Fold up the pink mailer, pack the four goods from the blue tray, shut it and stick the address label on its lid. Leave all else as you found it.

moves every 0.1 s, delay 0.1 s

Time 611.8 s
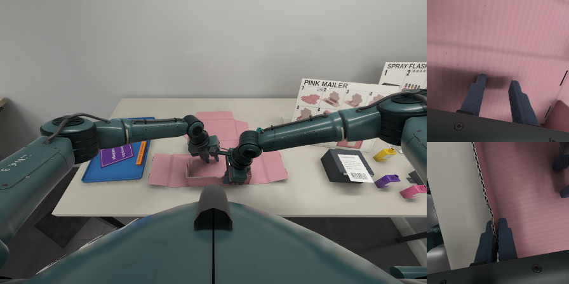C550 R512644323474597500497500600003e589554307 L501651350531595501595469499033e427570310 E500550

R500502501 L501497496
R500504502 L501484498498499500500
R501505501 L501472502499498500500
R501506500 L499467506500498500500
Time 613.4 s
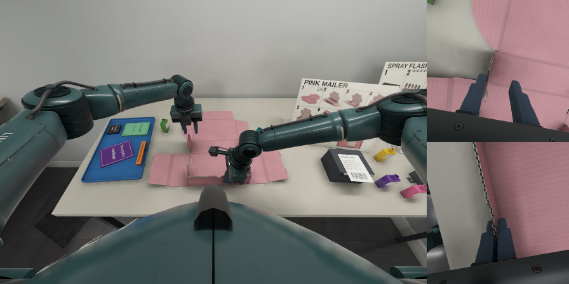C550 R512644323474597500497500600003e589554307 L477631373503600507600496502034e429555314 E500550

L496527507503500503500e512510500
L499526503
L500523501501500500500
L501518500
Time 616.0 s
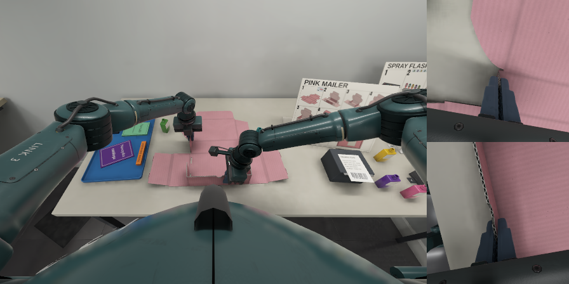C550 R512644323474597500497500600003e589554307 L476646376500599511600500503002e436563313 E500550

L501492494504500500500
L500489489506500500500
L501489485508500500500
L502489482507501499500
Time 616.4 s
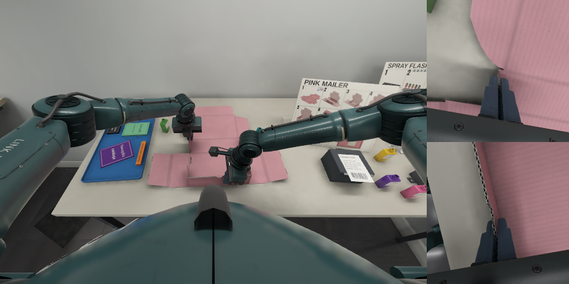C550 R512644323474597499497500600003e589554307 L476643374499598520600501503003e429560313 E500550

L503491480507501499500
L504493477508501500500e482488497
L505496475508502500500
L505498474508502500500
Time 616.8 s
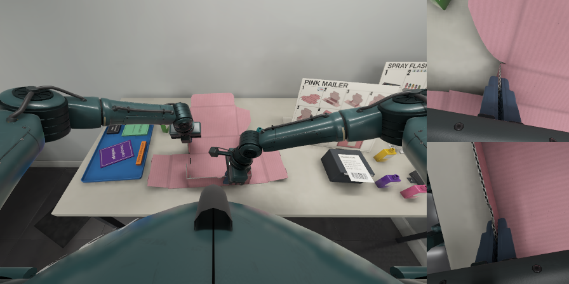C550 R512644322474597499496500600003e590554307 L475638367498593537600501505003e420554312 E500550

L505501475509502500500
L505504476510502499500
L505505478511502500500
L505505480512502500500
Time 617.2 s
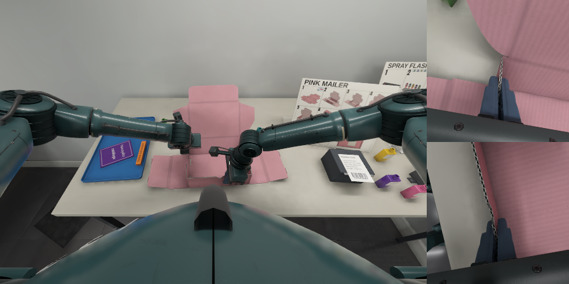C550 R512644322474597498496501600003e589554307 L476638360497586551600500505003e415555310 E500550

L505508482513502500500
L504512483514502500500e502517496
L504514486513502500500
R500506504 L503515491513502500500
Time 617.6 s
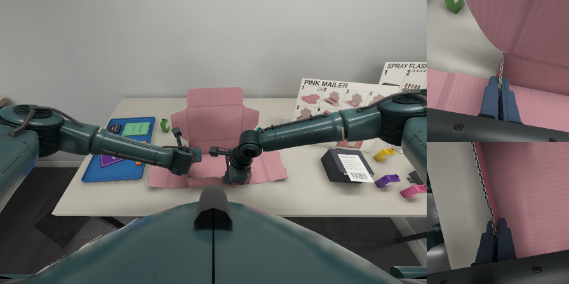C549 R512644323474597499496500600003e589554307 L476640354496569572600500505003e414561309 E500550

L503515497512503500500
L502513500512502500500
R500506502500500500500 L500511500510501500500
L500508501506501500500
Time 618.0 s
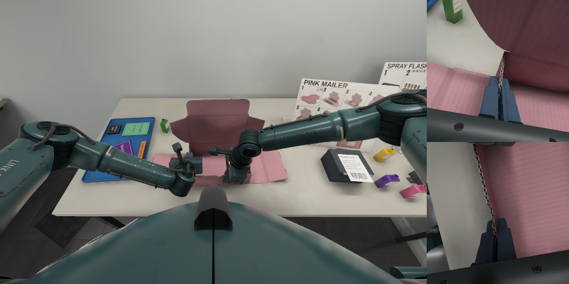C549 R512644324474597500498500600003e589554308 L477642352498554584600500503003e416570306 E500550

L500508501506501501500e506507499
hold
hold
hold
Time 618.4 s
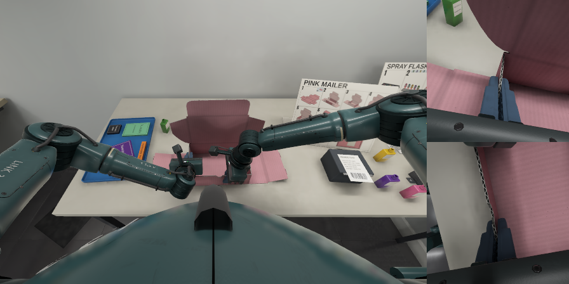C549 R512644324474597499497500600003e589554308 L477642352498550586600500503003e417571306 E500550

R500506501500500500522
hold
hold
hold
hold
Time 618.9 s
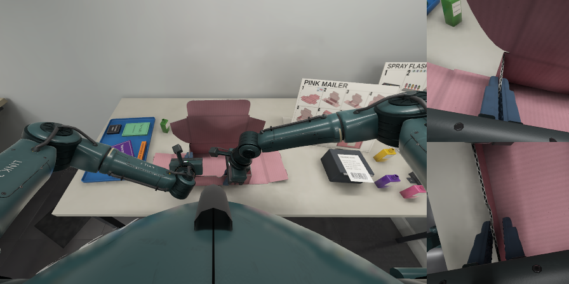C550 R512646323474597499497500600020e589555307 L477642352498550586600500502003e417571306 E500550

hold
R502494501
R505484501
R508475502499501500500
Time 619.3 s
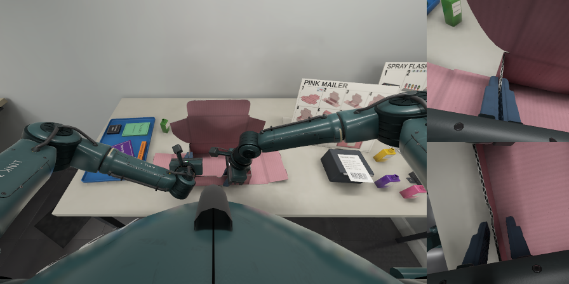C550 R512645323474597500497500600025e589554307 L477642352498550586600500502003e417571306 E500550

R510472503499503499500e512479497
R514474503499507498500
R519478505498513496500
R527481507496521493500
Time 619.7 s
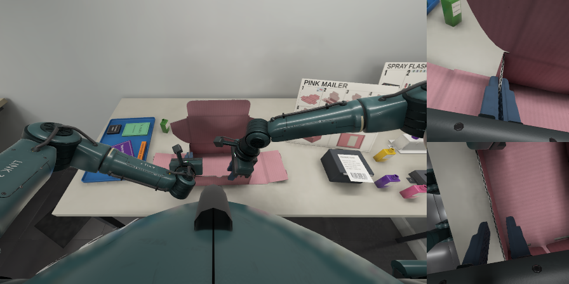C550 R517633324475597500503500600025e595546306 L477642352498550586600500502003e417571306 E500550

R535482508495531491500
R540484509495535490500e515483490
R542487510495535490500e512485491
R541492513497532490500e512489491
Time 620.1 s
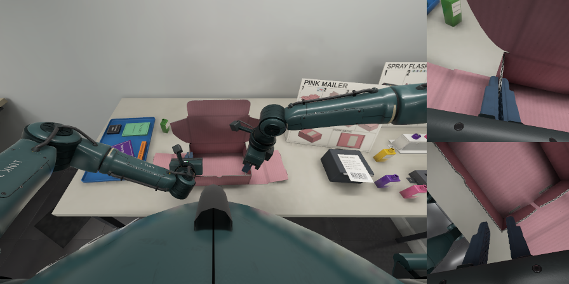C549 R531625327488599502543504590025e601539302 L477642352498550586600500502003e417570306 E500550

R539499516500530490500e509493493
R540505519502531489500e505497496
R545508523503534488500e504498497
R545509523504535488500
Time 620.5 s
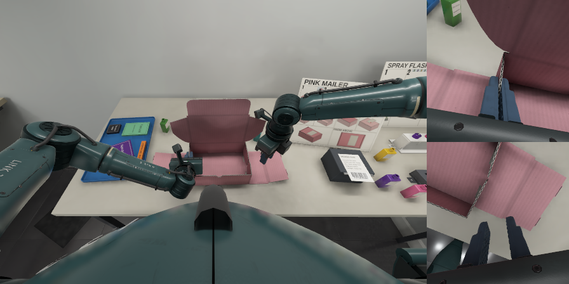C550 R549623333504600503580495559025e605536298 L477641352498550586600500502003e417570306 E500550

R542509521504533489500
R535510518503527490500
R529512514503520492500
R522517510502512493500
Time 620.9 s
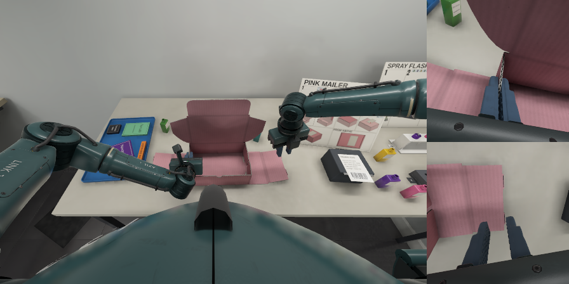C550 R567627341522598502597478515025e605537298 L477642352498550586600500502003e417570306 E500550

R519523506501506493500
R514524504501503493500e494516504
R510520503500501495500e495516503
R506513502500500497500e499510500
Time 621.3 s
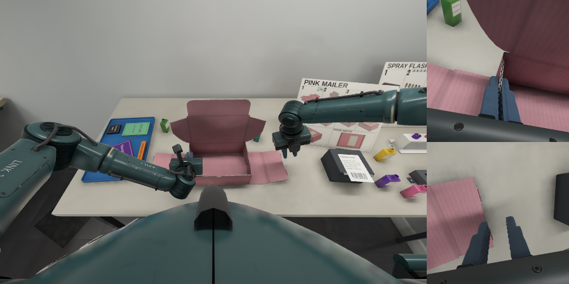C550 R575636344532595501595468502025e603543300 L477642352498550586600500502003e417570306 E500550

hold
hold
R500500501
hold
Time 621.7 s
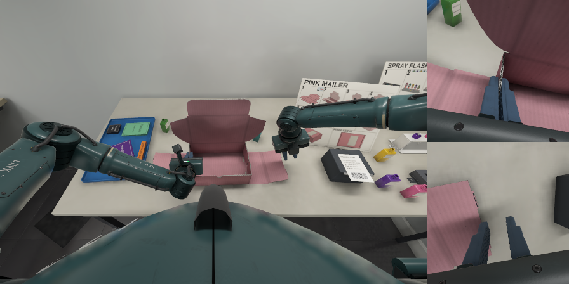C550 R577639344534594501594466502025e603545300 L477642352498550586600500502003e417570306 E500550

hold
hold
R500502501
R500502502
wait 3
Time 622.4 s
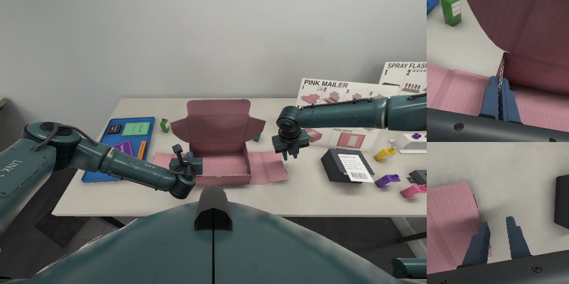C550 R577639345534594501594466502025e603546301 L477642352498550586600500502002e417570306 E500550

R500505498500500500475
R501511495500501500500
R502517497
R502521501
R500522501
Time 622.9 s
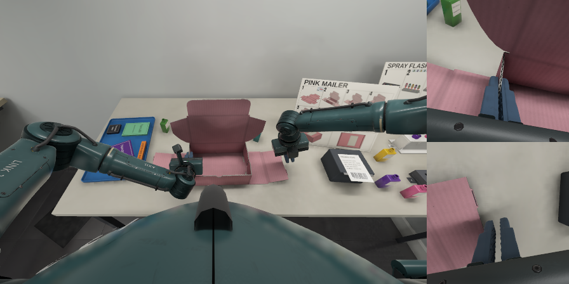C550 R577643343534594501594466501004e602548300 L477642352498550586600500502002e417570306 E500550

R499520500
R499514500
R497508500
R494503501
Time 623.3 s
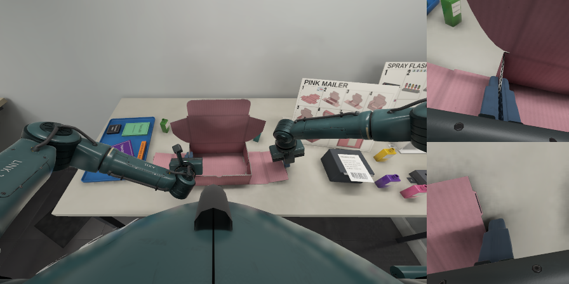C550 R577651343534594501594466501000e600553301 L477642352498550586600500502002e417570306 E500550

R491500501
R489497501500500502500
R485493501499500506500e500493501
R481486500499499511500
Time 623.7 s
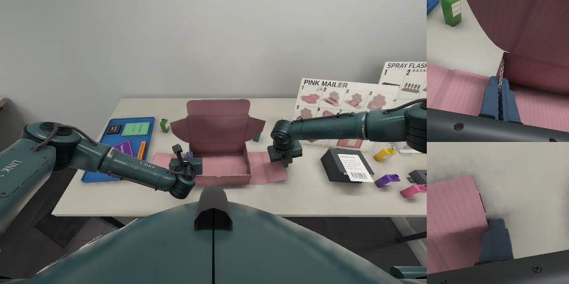C549 R576651343535594501594465500000e599553302 L477642352498550586600500502003e417570306 E500550

R477481500499499515500 L499508500503500500500
R477483500500500517500
R477487500500500516500
R477491500499500514500
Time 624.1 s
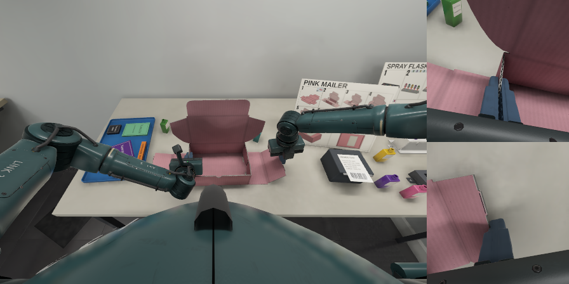C549 R569644343517599500599483501000e605549299 L477642352498550587600500503003e417571306 E500550

R478494501499500512500
R485498501500500508500
R494500501
hold
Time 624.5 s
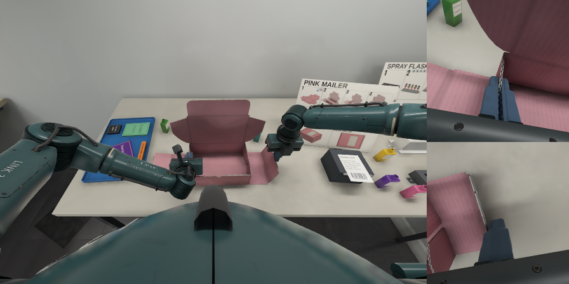C550 R562640343501600500600499501000e607549296 L477642352498550587600500503003e417571306 E500550

hold
R497498501500500502540
R496496501500500506540
R494495501500500513540
